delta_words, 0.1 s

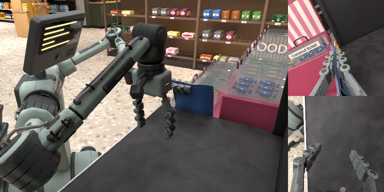R 25 337 544, 6 100 7, 79 0 -62, 78. L 144 314 762, 84 0 -55, -53 23 -82, 3. Camera 1350, 0 41 91, 100 1 0

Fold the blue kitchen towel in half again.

R right 0 L left 13 down 15 near 22 tipaway 4 tipright 2 close 3
